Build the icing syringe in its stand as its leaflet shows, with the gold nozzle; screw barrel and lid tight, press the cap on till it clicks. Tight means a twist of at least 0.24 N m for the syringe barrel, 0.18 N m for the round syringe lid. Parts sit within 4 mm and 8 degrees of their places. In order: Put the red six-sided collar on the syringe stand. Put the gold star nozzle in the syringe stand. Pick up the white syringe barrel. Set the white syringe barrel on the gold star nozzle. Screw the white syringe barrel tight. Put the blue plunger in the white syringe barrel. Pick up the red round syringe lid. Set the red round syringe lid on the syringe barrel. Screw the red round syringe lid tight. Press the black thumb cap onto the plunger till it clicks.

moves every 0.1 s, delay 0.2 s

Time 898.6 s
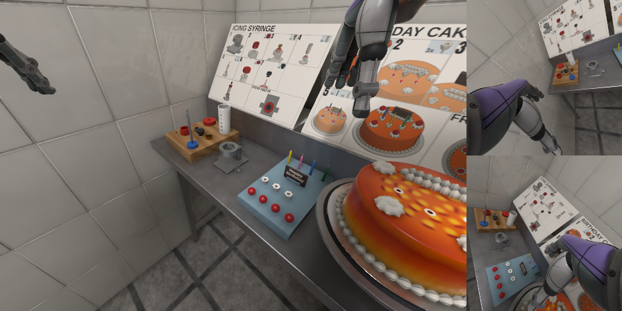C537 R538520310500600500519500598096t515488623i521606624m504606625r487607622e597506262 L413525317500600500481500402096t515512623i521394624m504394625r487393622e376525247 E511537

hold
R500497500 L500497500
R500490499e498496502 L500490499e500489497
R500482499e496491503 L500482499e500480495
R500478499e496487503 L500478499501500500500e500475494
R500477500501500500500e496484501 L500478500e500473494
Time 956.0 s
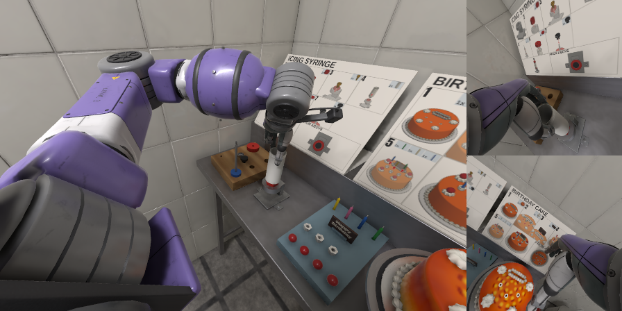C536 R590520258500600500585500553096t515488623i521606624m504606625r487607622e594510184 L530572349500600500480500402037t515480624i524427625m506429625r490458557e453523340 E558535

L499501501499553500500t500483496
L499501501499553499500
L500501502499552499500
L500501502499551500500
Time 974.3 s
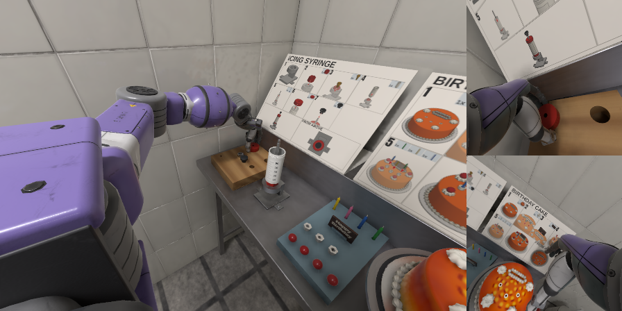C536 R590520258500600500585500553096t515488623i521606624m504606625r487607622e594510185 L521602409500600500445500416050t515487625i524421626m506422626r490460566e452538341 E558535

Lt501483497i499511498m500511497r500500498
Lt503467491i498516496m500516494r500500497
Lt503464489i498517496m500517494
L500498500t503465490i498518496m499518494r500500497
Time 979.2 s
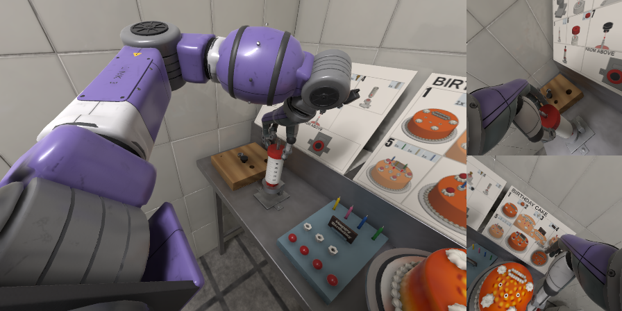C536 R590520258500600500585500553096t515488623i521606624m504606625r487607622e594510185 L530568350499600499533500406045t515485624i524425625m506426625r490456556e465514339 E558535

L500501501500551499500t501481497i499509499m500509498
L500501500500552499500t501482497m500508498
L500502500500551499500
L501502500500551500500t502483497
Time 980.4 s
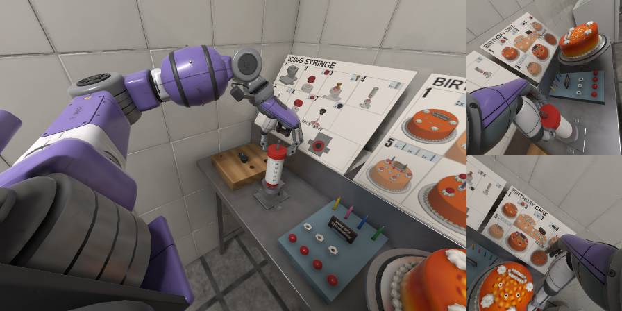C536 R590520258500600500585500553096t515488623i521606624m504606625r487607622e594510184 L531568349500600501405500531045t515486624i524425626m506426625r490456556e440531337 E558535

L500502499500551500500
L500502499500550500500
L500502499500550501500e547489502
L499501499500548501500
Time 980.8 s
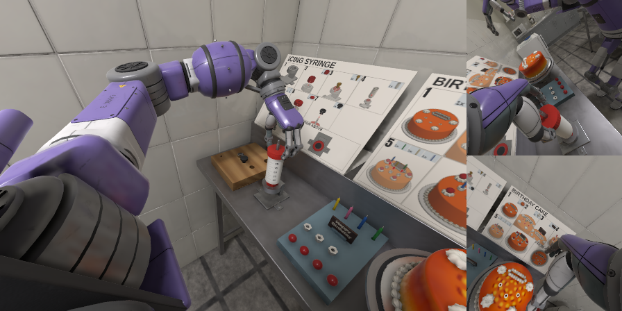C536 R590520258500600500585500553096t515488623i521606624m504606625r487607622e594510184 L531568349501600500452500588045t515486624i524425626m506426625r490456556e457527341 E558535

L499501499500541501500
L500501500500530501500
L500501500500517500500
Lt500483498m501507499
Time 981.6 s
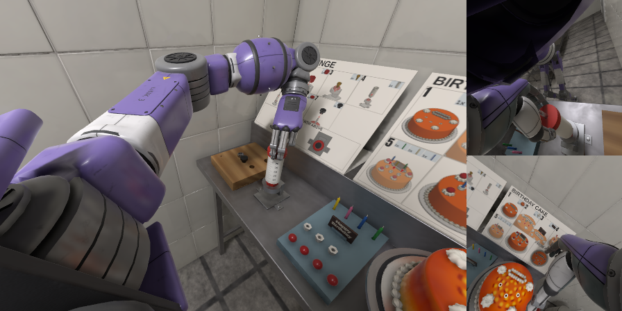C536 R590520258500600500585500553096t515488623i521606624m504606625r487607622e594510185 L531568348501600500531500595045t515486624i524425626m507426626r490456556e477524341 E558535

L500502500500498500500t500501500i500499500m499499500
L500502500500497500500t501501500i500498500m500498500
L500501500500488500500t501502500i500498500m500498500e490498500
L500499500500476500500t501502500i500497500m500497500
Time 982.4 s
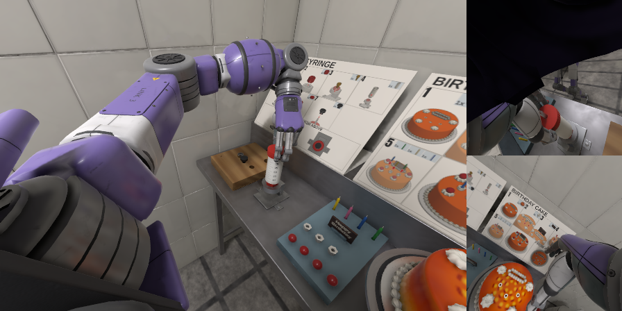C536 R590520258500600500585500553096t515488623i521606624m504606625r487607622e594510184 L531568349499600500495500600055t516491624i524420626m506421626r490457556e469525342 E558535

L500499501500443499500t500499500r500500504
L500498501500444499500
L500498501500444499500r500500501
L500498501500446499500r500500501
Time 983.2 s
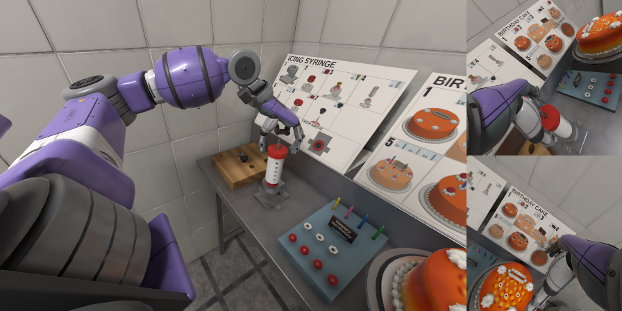C536 R590520258500600500585500553096t515488623i521606624m504606625r487607622e594510185 L531567350499600500402499480065t515493624i524413626m506413626r490460566e435533335 E558535

L500500501500446500500
L499500500500444500500e535482511
L499500500500443500500
L499500500501444501500
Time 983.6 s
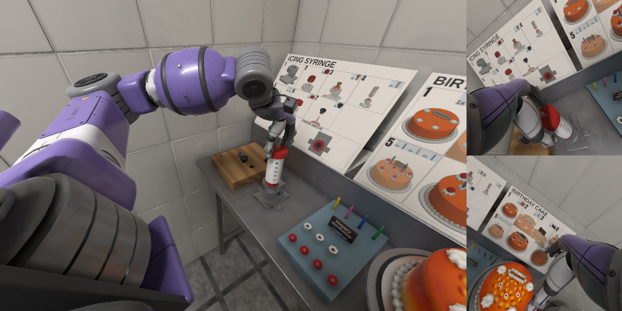C536 R590520258500600500585500553096t515488623i521606624m504606625r487607622e594510185 L531567350500600499436499423065t515493624i524413626m506413626r490460566e440531337 E558535

L499501500500445502500e552480507
L499500499500443502500e553476502
L499500499500443502500e550470496
L499500498500443502500e544466491
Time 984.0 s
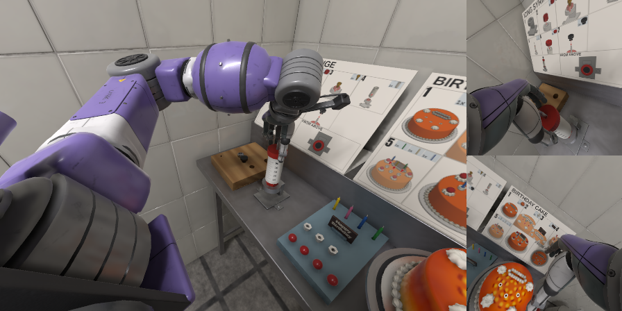C536 R590520258500600500585500553096t515488623i521606624m504606625r487607622e594510184 L530568350502600499524499403065t515493624i524413626m506413626r490460566e464521341 E558535

L499498499500450501500e535472490
L499498499500461501500e525483492
L500499500500477501500
L500499500500490501500
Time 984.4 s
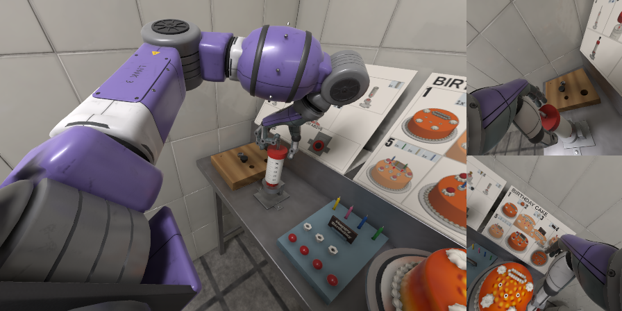C536 R590520258500600500585500553096t515488623i521606624m504606625r487607622e594510185 L530568349501600500581499441065t515493624i524413626m506413626r490460566e477511338 E558535

hold
L500500500
Lt500499500m500501500
Lt500494500i500506500m500506500
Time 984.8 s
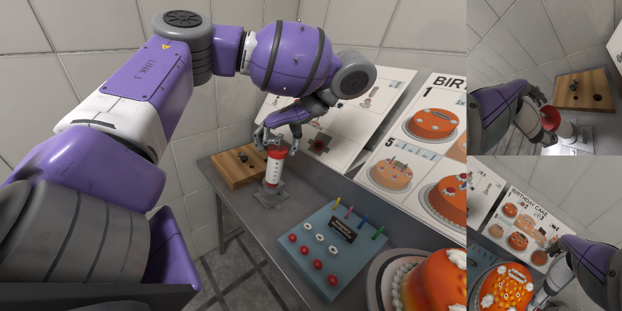C536 R590520258500600500585500553096t515488623i521606624m504606625r487607622e594510185 L530567349500600500591500459065t515493624i524413626m506413626r490460566e480509337 E558535

Lt500488500i500511500m500512500
Li500511500
Lt500495500i499502500m500502499
Lt501484497i499505499m500504498r500500498
Lt502470493i498512498m500511496r500500497
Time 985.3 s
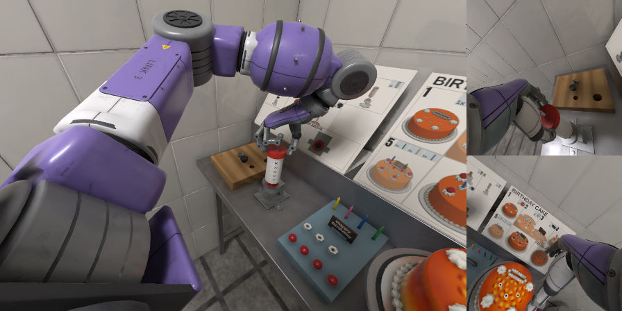C536 R590520258500600500585500553096t515488623i521606624m504606625r487607622e594510185 L530567349500600500591500459048t515485625i524422626m506423626r490460566e480509337 E558535

Lt503465490i498517497m500516495
Lt503469491r500500497
L500500500500507500500t503467490i498521496m500519495r500500497
L500500500500517500500t502470491i499519496m500518495e491496500
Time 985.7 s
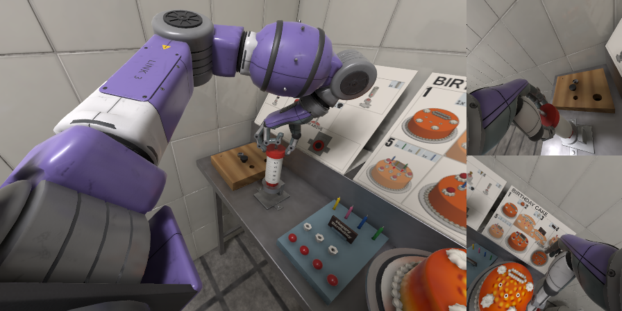C536 R590520258500600500585500553096t515488623i521606624m504606625r487607622e594510185 L530568349500600500591500459044t515481624i524421625m506423625r490460563e480509337 E558535

L500500500500530500500t501473493i499517497m500515496r500500497
L500500501500542500500t500476495i499513498m500512498
L500500501500549499500t500481496i498510498m500509498r500499497e464515506
L500501501500552499500t500484497i499508499m500508499e458526507
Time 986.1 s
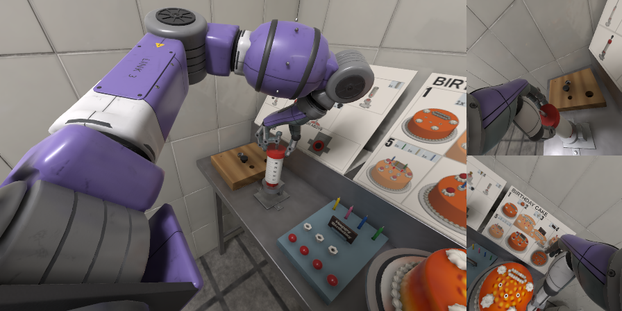C536 R590520258500600500585500553096t515488623i521606624m504606625r487607622e594510184 L530568349500600500578500438044t516482624i524423625m506424625r490459560e477509337 E558535

L501501500500552500500t500487498i499507499m500506499r500499498e456530505
L501501500500550500500t500488498r500499498
L501501500500551500500t500486498e453532497
L500501500499552500500t500483497i499509499m500508498r500499499
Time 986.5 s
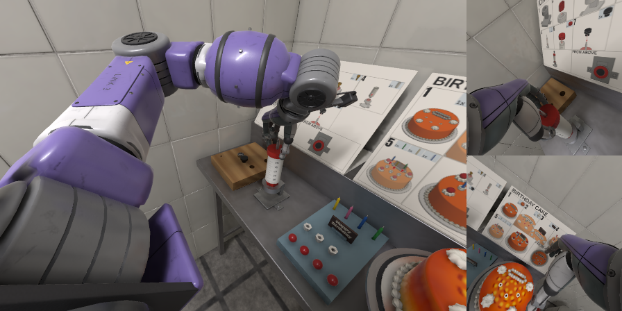C536 R590520258500600500585500553096t515488623i521606624m504606625r487607622e594510184 L530568350500600500515500401045t516483624i524422625m506424625r490458557e460517340 E558535

L500501501499552500500t500481497i499510499m500509498
L501500500499553499500
L501500499499552499500t500481496
L500501499499551499500
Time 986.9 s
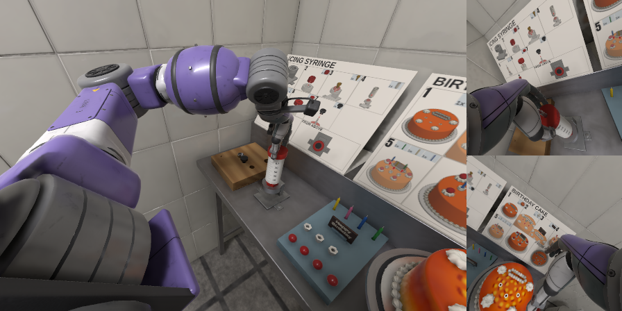C536 R590520258500600500585500553096t515488623i521606624m504606625r487607622e594510184 L531568350499600500443500418045t516483624i524423625m506424625r490457556e442529337 E558535

L501501500499552500500
L501500500499552500500t500483497m501508498
L501500499499552500500
L500501499499551500500
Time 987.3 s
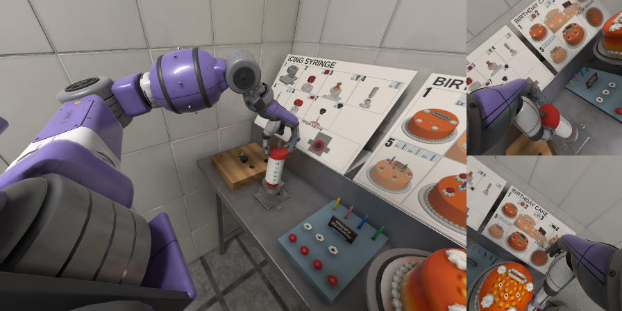C536 R590520258500600500585500553096t515488623i521606624m504606625r487607622e594510184 L531568349499600501400499491045t515483624i524423626m506424625r490457556e436533335 E558535

L500501499499551500500
L501501499500551500500e540487511
L501501499500552500500
L500500499500552500500
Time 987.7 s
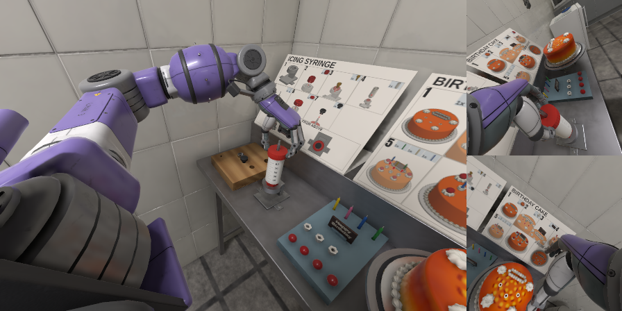C536 R590520258500600500585500553096t515488623i521606624m504606625r487607622e594510184 L531568349500600500416500555045t515483624i524423626m506424625r490457556e445530338 E558535

L499501499501551501500e548488504
L499501499501552501500
L499500500501546501500
L500501500501535501500e528496498
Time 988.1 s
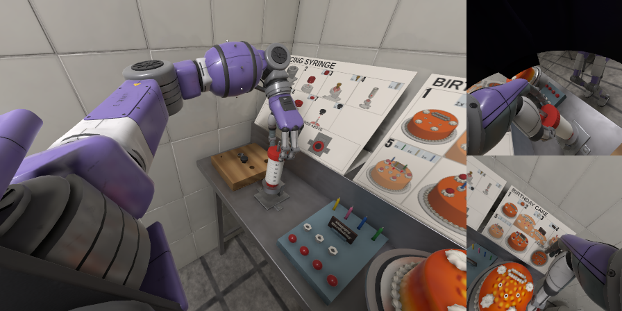C536 R590520258500600500585500553096t515488623i521606624m504606625r487607622e594510184 L531568348501600500487500599045t515483624i524423626m507424625r490457556e469524342 E558535

L499501500501521501500
L499500500501509501500
hold
hold
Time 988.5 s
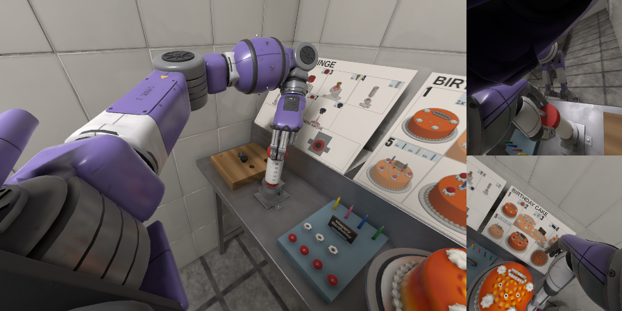C536 R590520258500600500585500553096t515488623i521606624m504606625r487607622e594510185 L530568348500600499529500596045t515483624i524423626m507424625r490457556e476523341 E558535

L500501501500500500500t501483497i499508499m499507499
Lt500492499i499504499m500503499
L501500500500499500500t500501500i500499500m501500500
L501500500500498500500m501499500
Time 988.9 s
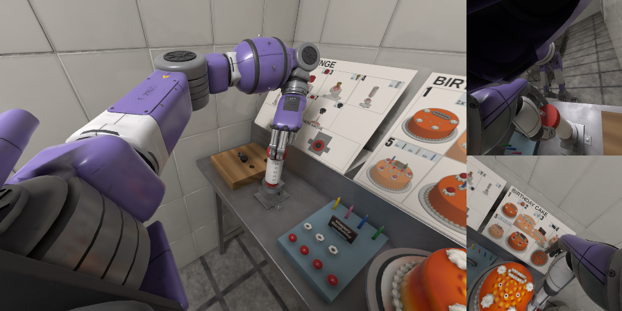C536 R590520258500600500585500553096t515488623i521606624m504606625r487607622e594510185 L530568348500600500531500595045t515483624i524423626m506424625r490457556e477523341 E558535

L500501500500496500500t500501500i500498500m500498500
L500501500500488500500t500501500i500498500m500498500
L500501500500476500500t500503500i500497500m500497500
L500500500500461500500t500509500i500492500m500492500r500502504e468501501
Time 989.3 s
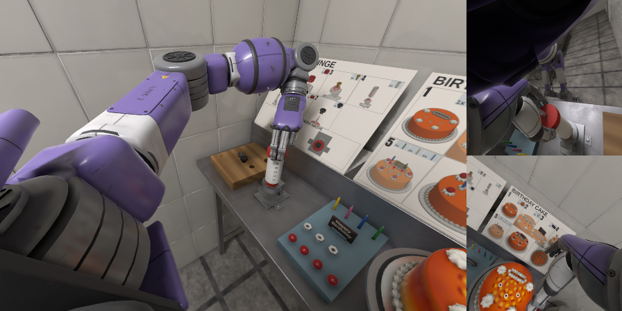C536 R590520258500600500585500553096t515488623i521606624m504606625r487607622e594510185 L530568348500600500522500597050t515486624i524420626m507422625r490457556e475523341 E558535

L500500501500450500500t500507500i500493500r500501505
L500499501500445500500r500501505
L500500501500444499500i499499500r500501506
L500499501500444499500r500501505
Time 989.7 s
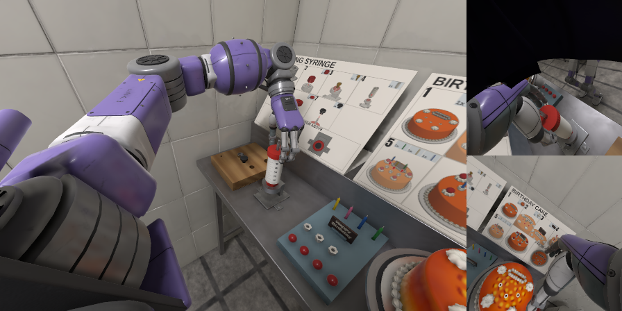C536 R590520258500600500585500553096t515488623i521606624m504606625r487607622e594510184 L531568349499600500466499594064t515493625i524413626m507415625r490459559e464525341 E558535

L500499501500444499500r500501504
L500499501500444499500r500500502
L500499500500446499500
L500500500500447499500
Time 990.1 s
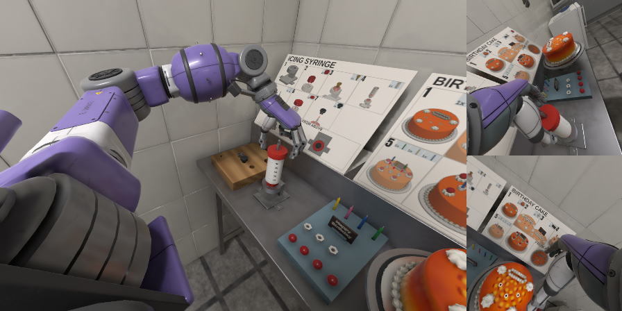C536 R590520258500600500585500553096t515488623i521606624m504606625r487607622e594510184 L531568349499600500407499538065t515494624i523413626m507414625r490460565e444530338 E558535

L500500501500449499500
L499500501500448499500
L499500500501447500500
L499500500501446500500
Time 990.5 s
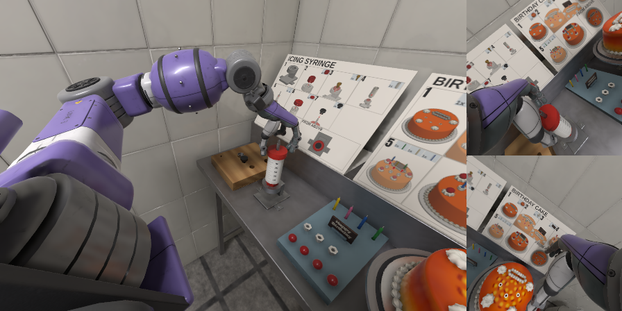C536 R590520258500600500585500553096t515488623i521606624m504606625r487607622e594510184 L531568350499600499407499462065t515494624i523413626m507414625r490460566e435533335 E558535

Re500500499 L500500501500445500500e535483512
L500500500500443500500
L500499500501443501500e551477511
L499500499500444501500e552479507
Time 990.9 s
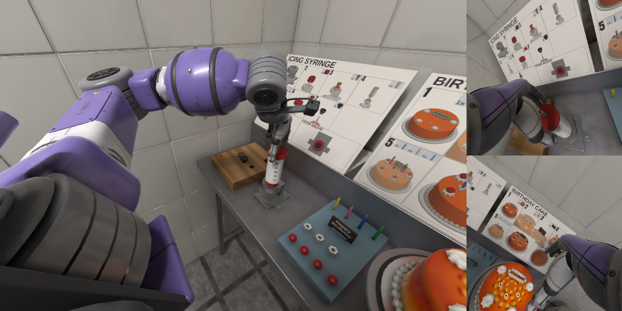C536 R590520258500600500585500553096t515488623i521606624m504606625r487607622e594510184 L530568350501600499473500404065t515494624i523413626m507414625r490460566e448527339 E558535

L499500499500444502500e552477502
L499500498499444502500e547473497
L499499498500442502500e545466491
L499499499500451501500e535472490
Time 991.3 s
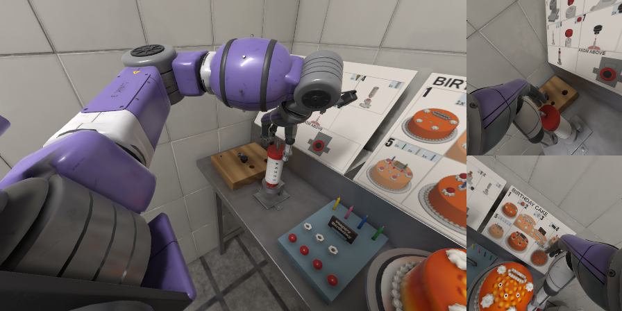C536 R590520258500600500585500553096t515488623i521606624m504606625r487607622e594510184 L530568349501600499553499415065t515494624i523413626m507414625r490460566e469518340 E558535

L500499499500462501500e525483492
L500499499500476501500
hold
hold
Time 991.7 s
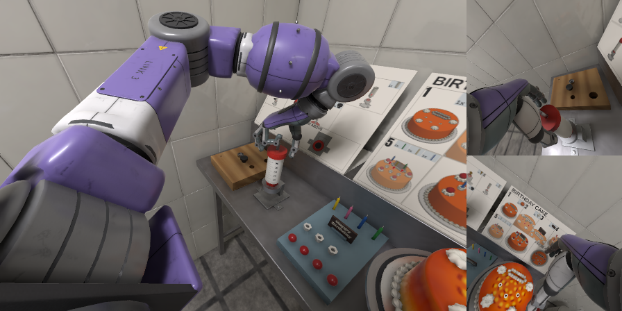C536 R590520258500600500585500553096t515488623i521606624m504606625r487607622e594510184 L530568349500600500590500456065t515494624i523413626m507414625r490460566e479510337 E558535

L500500500500500500500m500501500
Lt500494500i500505500m500506500
Lt500488500i500511500m500512500
Li500511500
Lt500496500i500505500m500505500
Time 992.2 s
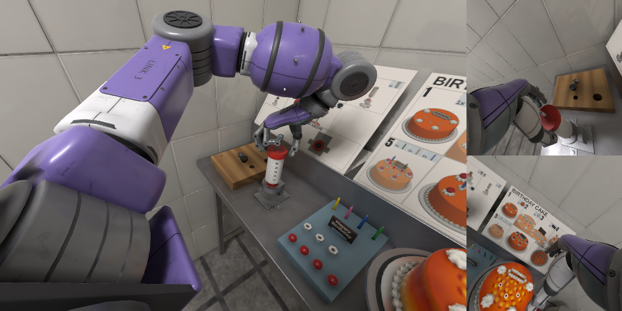C536 R590520258500600500585500553096t515488623i521606624m504606625r487607622e594510184 L530568349500600500591500459055t515489625i523418626m507419625r490460566e480510337 E558535

Lt500501500m500501500
Lt501485498i500507499m499507498r500500499
Lt502469493i499514497m499514496r500500497
Lt503461488i498518496m499518494
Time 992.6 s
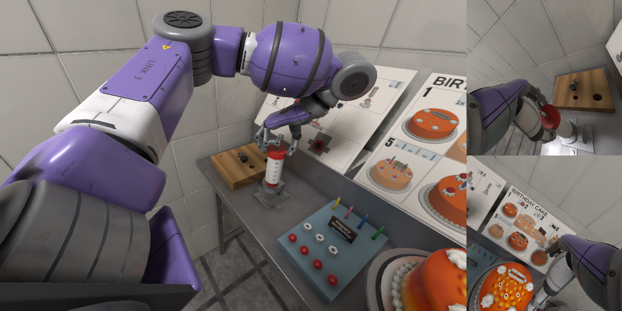C536 R590520258500600500585500553096t515488623i521606624m504606625r487607622e594510184 L530568349500600500591500459049t515487625i523422626m507424626r490460566e480510337 E558535

L500500500500507500500t503466490i498516496m500516494r500500497
L499500501500519500500t502468492i499517497m500517495r500500497e490496500
L499500501500533500500t501473493i499515497m500515496
L500501500499546500500t500477495i499513498m500512497r500500497
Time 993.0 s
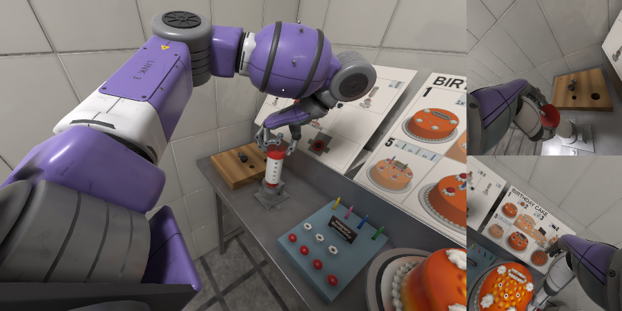C536 R590520258500600500585500553096t515488623i521606624m504606625r487607622e594510184 L530568349500600500586500448044t516483624i524424625m506425625r490460562e479509337 E558535

L501501500499554500500t500482497i499509499m500510498r500499497e460517507
L501501500500556500500t500487498i499507499m500507499e455528507
L501501501500556499500t499490498i499506499m500506499r500499498e449537505
L500500501500556499500t499491499i499505500m500505499r500499498
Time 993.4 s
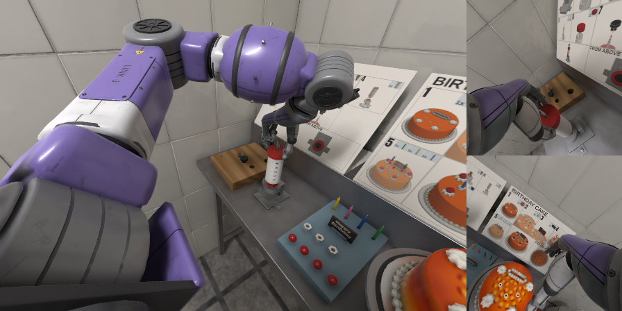C536 R590520258500600500585500553096t515488623i521606624m504606625r487607622e594510184 L530568349500600500538500408045t515484625i524424625m506425625r490459558e468512339 E558535

L500501500500555500500t499489499m500506499
L501500499500556500500t500483497i499508499m500508498r500499499
L501501500499556500500t500480496i499509498m500509497
L500501501499555499500
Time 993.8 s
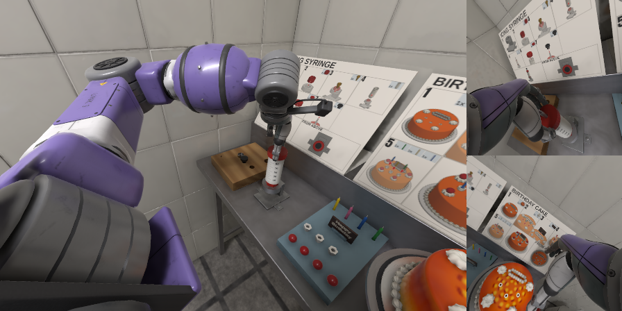C536 R590520258500600500585500553096t515488623i521606624m504606625r487607622e594510184 L530568349499600501458500409046t515485625i523424626m506425625r490458556e448525339 E558535

L500501500499552499500t500482497m500509498
L501501500499551499500t501481497m500510498
L501501500498550500500t501480497i499510499
L501501500498547500500
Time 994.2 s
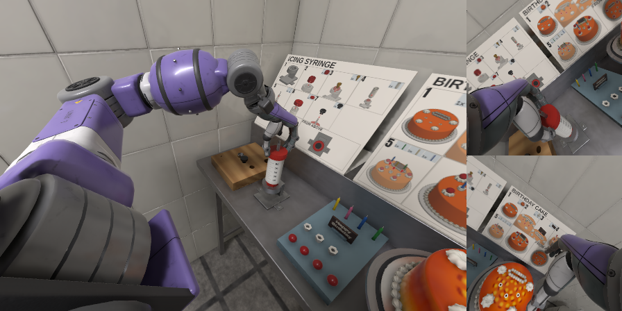C536 R590520258500600500585500553096t515488623i521606624m504606625r487607622e594510184 L531568349499600501406500467045t515484624i523424625m506425625r490457556e435533335 E558535

L501501499499543500500
L501501499500537500500t500481497
L500500499500532500500t500482497i500508499m500509498
L500500499500530500500t500483497m500508498
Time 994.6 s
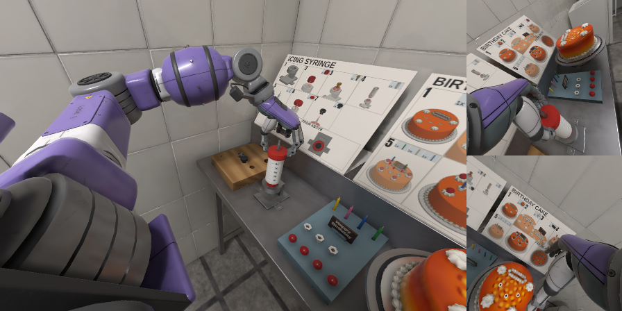C536 R590520258500600500585500553096t515488623i521606624m504606625r487607622e594510184 L531568349500600500405500532045t515484625i523424626m506425625r490457556e439532336 E558535

L500501499500529500500t499484497
L500501499500529500500
L500501499500530501500t497484497m501506498e527492505
L500501499500529501500t495484498m501505499
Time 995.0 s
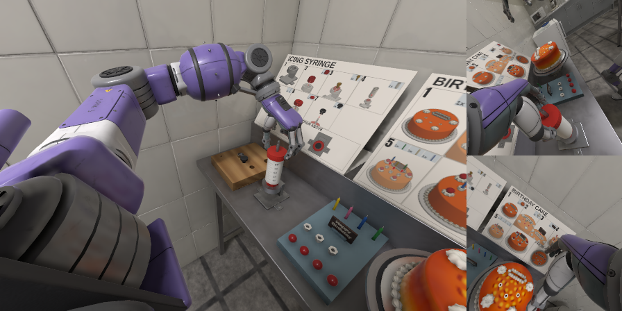C536 R590520258500600500585500553096t515488623i521606624m504606625r487607622e594510184 L531568349501600500429500570044t517485624i523424626m506427625r490457556e448529339 E558535

L500500499500526500500t493483497m501505499
L500501499500514500500
L499501500500505501500
Lt496486498m500502500
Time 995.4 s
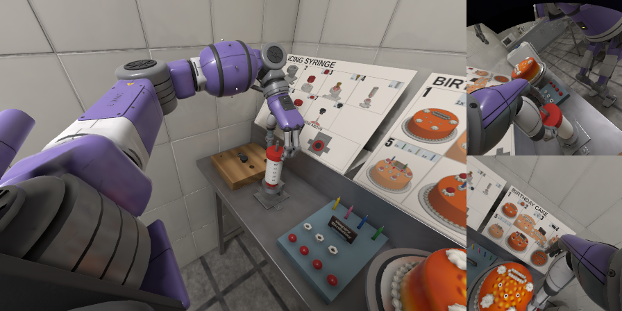C536 R590520258500600500585500553096t515488623i521606624m504606625r487607622e594510184 L531568348501600500459501591043t517484624i523423626m506428625r490457556e458527341 E558535

Lt496488498i500508499
Lt498492499i500505499m500501500
L499500500t500499500i500501500
Lt500501500i500499500m500499500
Lt500501500i500499500m500498500
Lt500502500i500498500m500497500
Lt500502500i500497500m500497500
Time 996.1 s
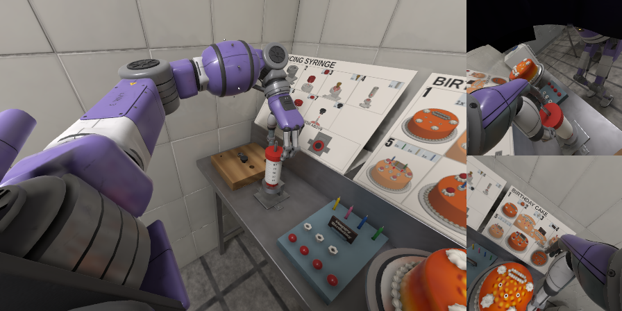C536 R590520258500600500585500553096t515488623i521606624m504606625r487607622e594510184 L531568348500600500460500592045t516485624i523422626m506428625r490457556e460526341 E558535

Lt500507500i500493500m500490500r500501503
Lt499508500i500493500m500488500r500501505
Lt499506500r500501505
Lr500501506
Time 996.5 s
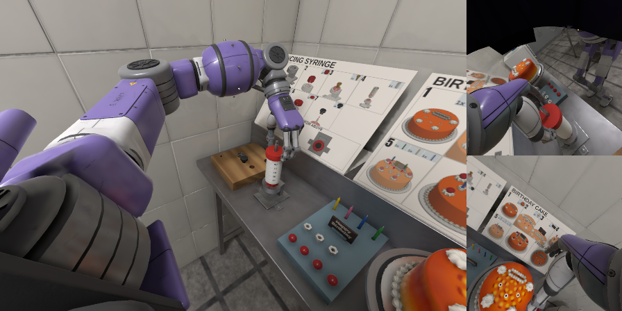C536 R590520258500600500585500553096t515488623i521606624m504606625r487607622e594510184 L531568348500600500461500592052t516488624i523418626m506423625r490458557e460526341 E558535

Lr500501505
Li501500500r500501504
hold
Lt500499500
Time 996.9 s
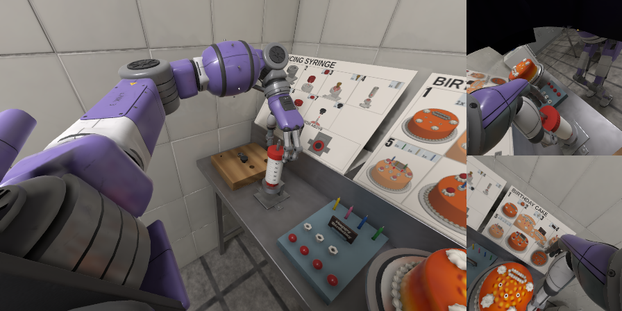C536 R590520258500600500585500553096t515488623i521606624m504606625r487607622e594510184 L531568348500600500461500592065t515494624i523413626m506413625r490459564e460526341 E558535

L500495500
L500485500
L500476500
L499471500
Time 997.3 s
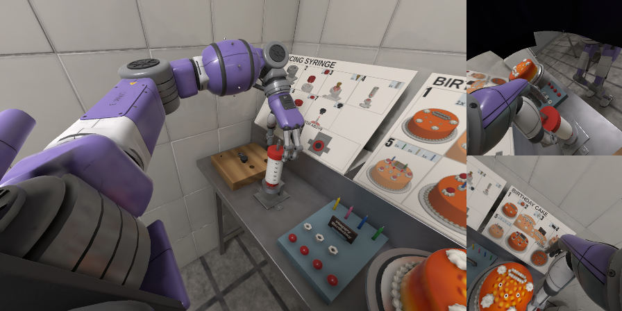C536 R590520258500600500585500553096t515488623i521606624m504606625r487607622e594510184 L531567348500600500461500592065t515493624i524413626m506413625r490460566e460526341 E558535

L497470503500499500500e502487498
L493470511500496500500
L490477517500490500500
L490492518500480500500
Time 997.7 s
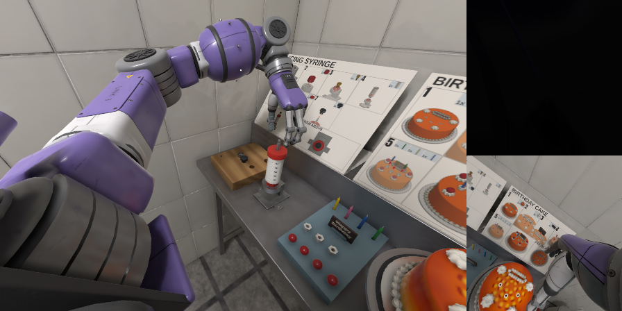C536 R590520258500600500585500553096t515488623i521606624m504606625r487607622e594510184 L529553351500600500459500591065t515493624i524413626m506413625r490460566e461521341 E558535

L491506518500472500500
L490514522500469500500
L488519526500468500500
L486522527500469500500
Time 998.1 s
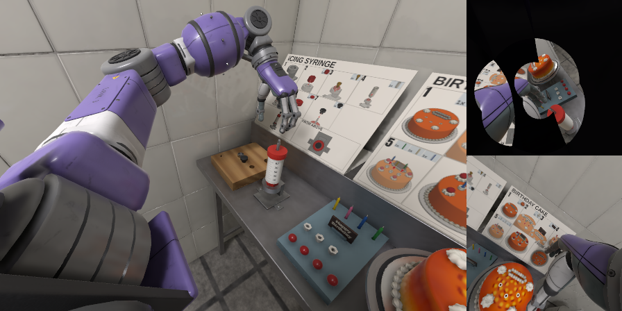C536 R590520258500600500585500553096t515488623i521606624m504606625r487607622e594510184 L526552357500600500433500574065t515493624i524413626m506413625r490460566e455523340 E558535

L485522528500469500500
L485521528501469500500
L485521528501469500500
L486520526501469500500
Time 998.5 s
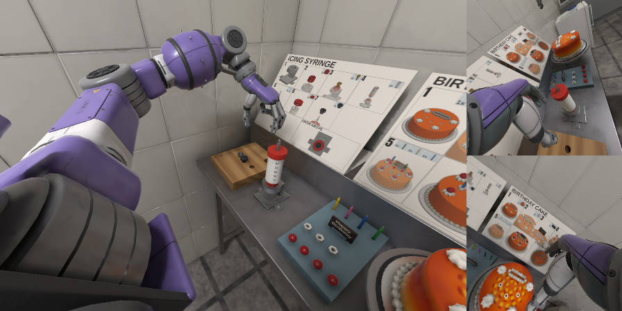C536 R590520258500600500585500553096t515488623i521606624m504606625r487607622e594510184 L519562371500600500405500530065t515493624i524413626m506413625r490460566e441530337 E558535

L488518522500470500500
L490516517500470500500
L492520515501473500500
L493531515501484499500
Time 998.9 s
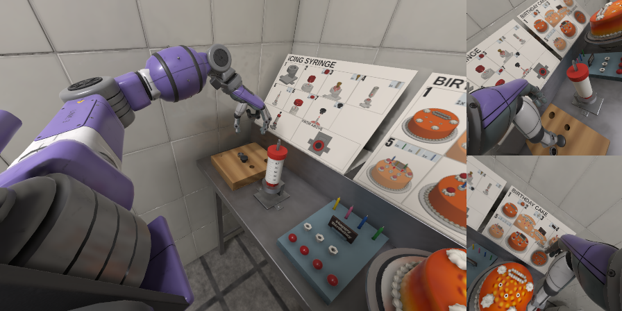C536 R590520258500600500585500553096t515488623i521606624m504606625r487607622e594510184 L514570381500600499401499485065t515493624i524413626m506413625r490460566e434534334 E558535

L494537515
L496533510
L498522503
L499510500
